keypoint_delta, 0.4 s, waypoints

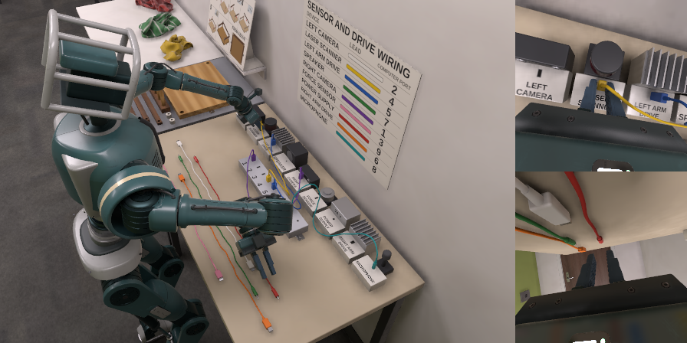R 27 1117 718, 38 52 -77, 89 2 45, 20. L 5 1110 1417, 45 86 23, 45 1 -89, 17. Base. Camera 1167, 0 70 72, 100 0 0

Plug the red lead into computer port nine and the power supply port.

R501500500 L497493499503501489494501507 B500500500
